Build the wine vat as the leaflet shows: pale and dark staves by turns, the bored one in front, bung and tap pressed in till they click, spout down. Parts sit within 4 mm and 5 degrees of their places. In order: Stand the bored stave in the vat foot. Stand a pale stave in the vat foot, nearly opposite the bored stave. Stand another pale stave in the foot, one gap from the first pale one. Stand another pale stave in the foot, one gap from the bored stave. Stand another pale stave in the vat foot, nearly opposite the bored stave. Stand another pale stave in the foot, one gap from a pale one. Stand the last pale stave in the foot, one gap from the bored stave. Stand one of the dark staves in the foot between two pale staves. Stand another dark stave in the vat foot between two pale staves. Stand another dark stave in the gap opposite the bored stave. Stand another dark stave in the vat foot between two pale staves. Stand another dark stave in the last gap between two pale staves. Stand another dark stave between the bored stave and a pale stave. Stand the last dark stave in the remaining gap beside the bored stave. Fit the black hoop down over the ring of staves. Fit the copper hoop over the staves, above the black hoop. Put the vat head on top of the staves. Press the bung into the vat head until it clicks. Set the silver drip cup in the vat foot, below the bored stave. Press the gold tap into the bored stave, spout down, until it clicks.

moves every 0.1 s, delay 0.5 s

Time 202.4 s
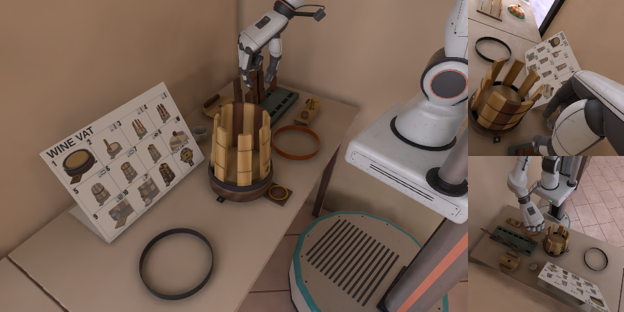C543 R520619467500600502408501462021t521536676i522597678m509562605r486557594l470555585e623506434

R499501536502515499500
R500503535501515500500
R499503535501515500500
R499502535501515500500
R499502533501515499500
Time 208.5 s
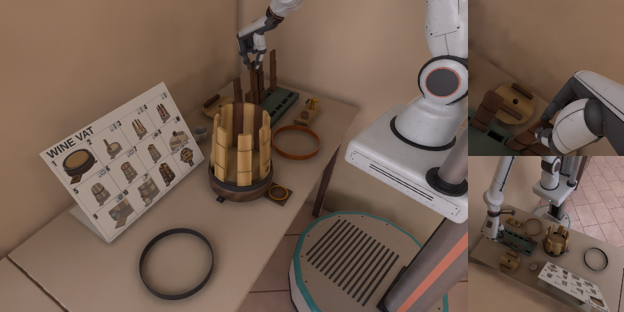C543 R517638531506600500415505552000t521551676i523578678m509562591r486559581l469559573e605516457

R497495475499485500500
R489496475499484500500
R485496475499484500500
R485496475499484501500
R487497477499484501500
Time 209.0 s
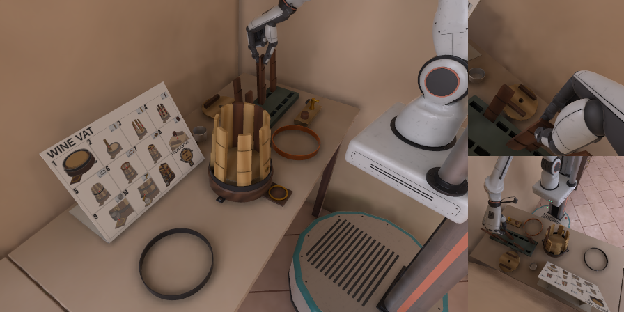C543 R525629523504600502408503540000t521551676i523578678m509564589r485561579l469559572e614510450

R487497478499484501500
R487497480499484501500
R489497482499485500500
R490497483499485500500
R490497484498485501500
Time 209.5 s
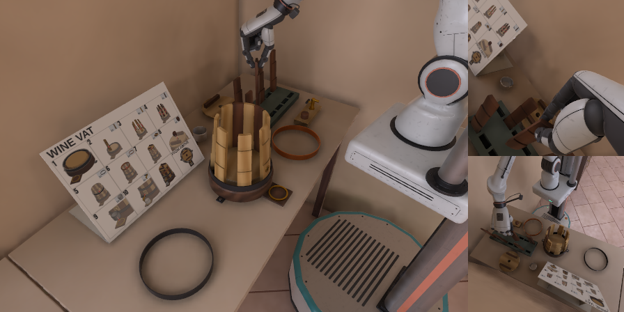C543 R519627510503600503401503511000t521551676i523578678m509564589r485561579l469559572e614510448

R490498485498484501500
R490498487499484500500
R491499487499485500500
R493498487499485500500
R494498487499484500500
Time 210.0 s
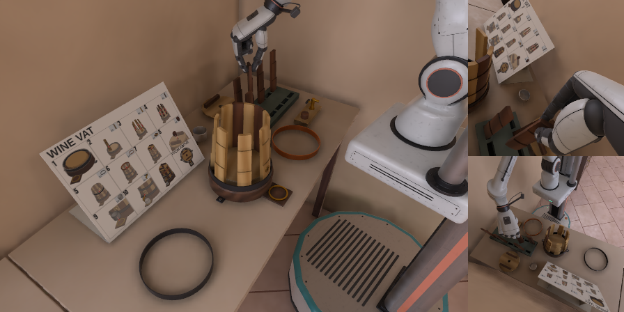C543 R513626499502600504402503482000t521551676i523578678m509564589r485561579l469559572e611511449

R493498489499484501500
R493499489499485501500
R494498489500485500500
R494499488500485500500
R493499489499485500500
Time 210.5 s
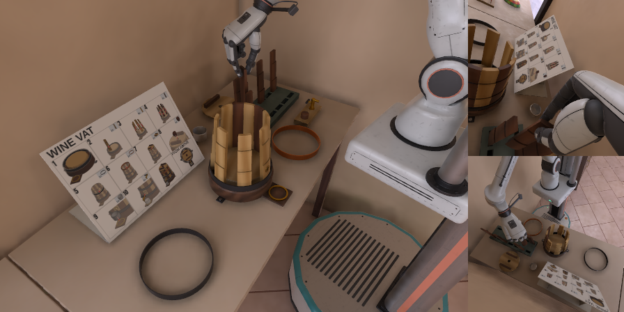C543 R508625492501600504411503454000t521551676i523578678m509564589r485561579l469559572e605514452

R493499490499485500500
R493497490499484500500
R494497490499484500500
R494497491499485500500
R495498491500485500500
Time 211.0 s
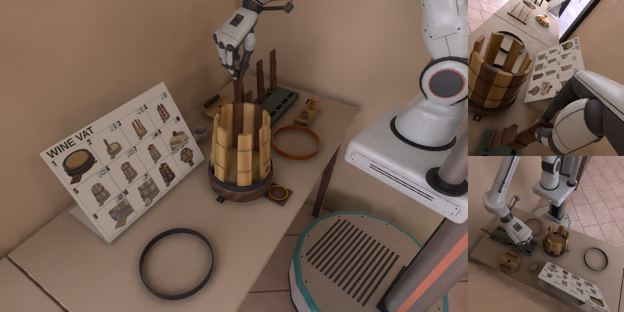C543 R504625485499600504429502430000t521551676i523578678m509564589r485561579l469559572e599517454

R496499490500485500500
R496499490499485500500
R496498490499485500500
R495499489500485499500
R495500489500484499500
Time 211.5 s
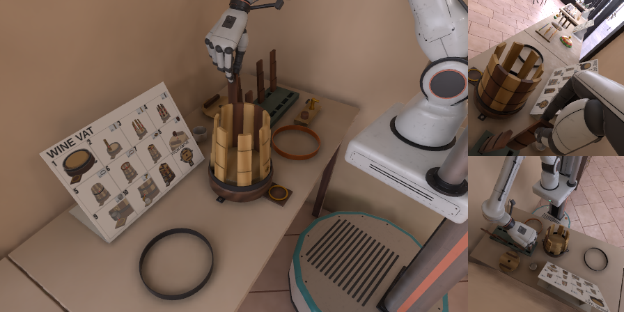C543 R500624480498600503452502412000t521551676i523578678m509564589r485561579l469559572e591522457

R495501489499484500500
R495500491499485500500
R495499491500485500500
R495499491500485500500
R495499491500485500500
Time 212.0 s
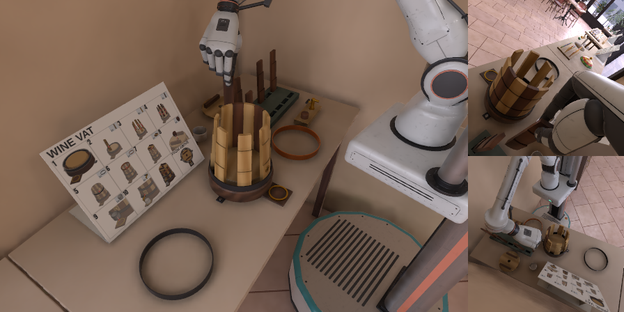C543 R498624475498600503480502402000t521551676i523578678m509564589r485561579l469559572e584528457

R495499491500485499500
R495499491500485499500t503515495i502487495
R494499490500485500500
R495499489500485500500
R496500488499484500500
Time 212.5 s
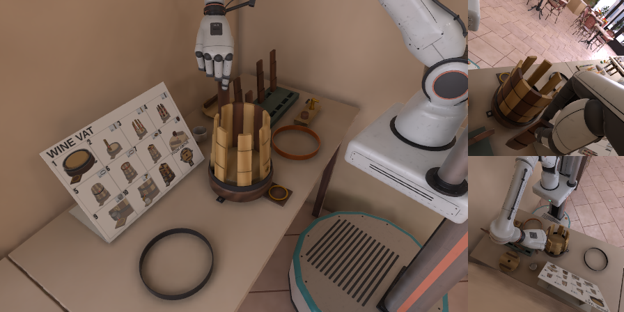C543 R494624470497600501510502401000t521551676i523578678m509564589r485561579l469559572e576534457

R497500488499485499500
R497499487500485499500
R498499486500485500500
R498500485500484500500
R498499484500485500500
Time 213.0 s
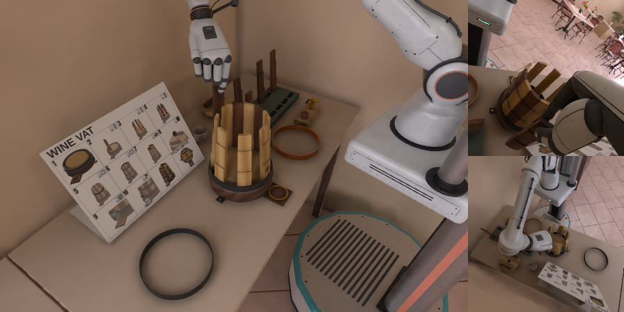C543 R491624465497600500538501408000t521551676i523578678m509564589r485561579l469559572e568542455

R499499482500485499500
R499499482500485499500
R499499484500487499500
R499500486500489500500
R500499489500491500500
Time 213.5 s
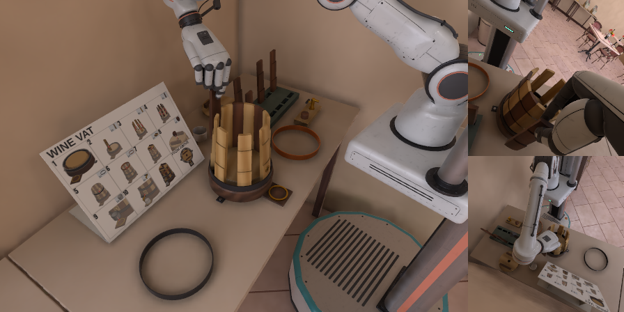C543 R489624458497600499564501423000t521551676i523578678m509564589r485561579l469559572e562548450

R502500491500493499500
R502500493500495500500
R502499495
R502498498500499500500
R502499500
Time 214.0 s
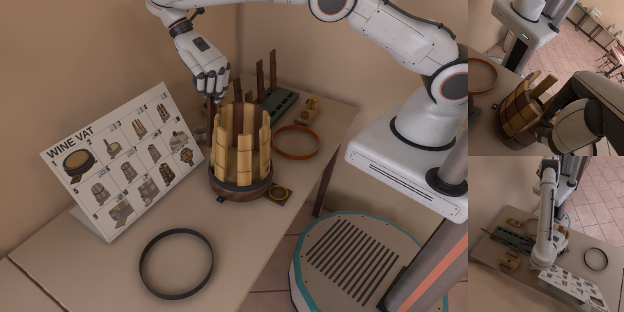C543 R487624450498600498581500441000t521551676i523578678m509564589r485561579l469559572e558553444

hold
hold
hold
hold
R503498500
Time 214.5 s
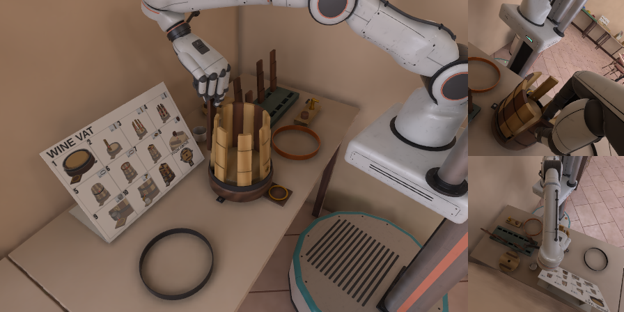C543 R487625447499600498585500447000t521551676i523578678m509564589r485561579l469559572e557553441

hold
hold
hold
hold
R502500500499501500500
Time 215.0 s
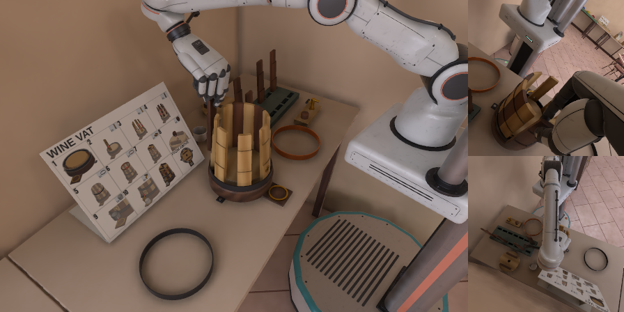C543 R487625447499600498584500446000t521551676i523578678m509564589r485561579l469559572e557554441

R503500499
R504500499499501500500
R505500498499502500500
R506501498
R507500498499501500500
R506500497
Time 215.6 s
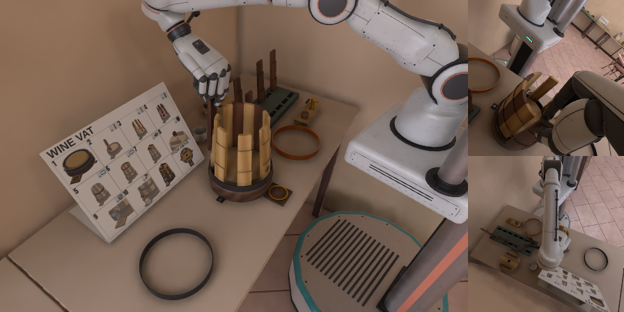C543 R488625447499600498584500446000t521551676i523578678m509564589r485561579l469559572e557553441

R504501498
hold
hold
hold
R503499499
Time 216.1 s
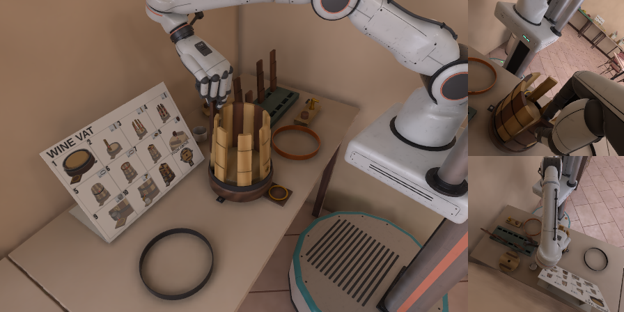C543 R490626446499600496583498444000t521551676i523578678m509564589r485561579l469559572e559550442

R505500498500501500500
R506501497500502500500
R506501498500502500500
R505502498
R504503499500501500500
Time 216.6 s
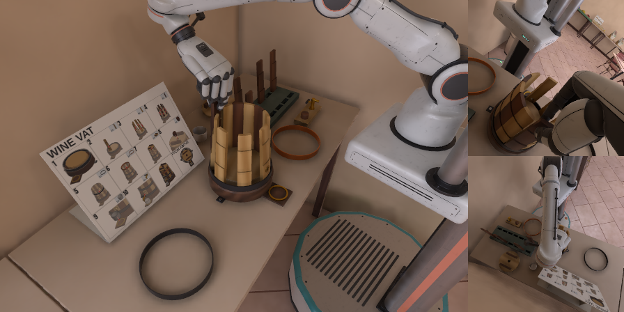C543 R490626446499600496583498444000t521551676i523578678m509564589r485561579l469559572e559550441

R503503499
R502503500
R502503500500500501500
R502504500
R501504499
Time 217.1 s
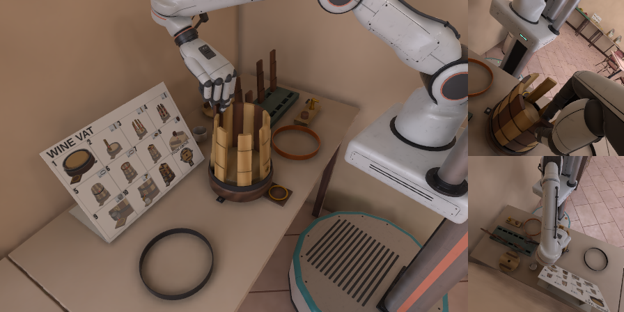C543 R492627444499600496581498442000t521551676i523578678m509564589r485561579l469559572e561547441

R501505499
R502504500
R502503500
R502503501500500501500
R502504501
